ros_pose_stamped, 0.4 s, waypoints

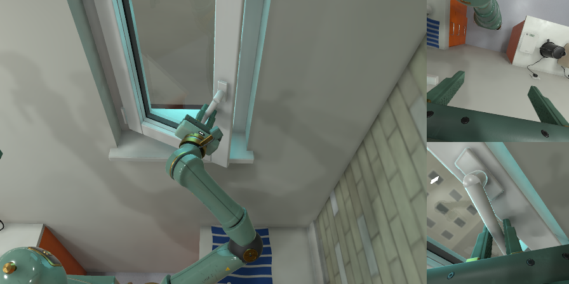R 463 -398 1874, 96 -26 -10, -27 -84 -47, 19. L 352 237 1809, 0 0 -100, 0 100 0, 110. Camera -194 -404 2605, 60 -1 -80, 1 -100 2
right_pose: {position: {x: 0.4628, y: -0.3976, z: 1.8743}, orientation: {x: -0.688, y: 0.274, z: -0.667, w: 0.078}}
right_gripper: {position: 0.0193}
left_pose: {position: {x: 0.3520, y: 0.2372, z: 1.8092}, orientation: {x: -0.001, y: 1.000, z: 0.002, w: 0.001}}
left_gripper: {position: 0.1100}

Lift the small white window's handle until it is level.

right_pose: {position: {x: 0.4795, y: -0.3593, z: 1.9204}, orientation: {x: -0.518, y: 0.448, z: -0.649, w: 0.332}}
right_gripper: {position: 0.0000}
left_pose: {position: {x: 0.3534, y: 0.2419, z: 1.8083}, orientation: {x: -0.001, y: 1.000, z: 0.000, w: 0.000}}
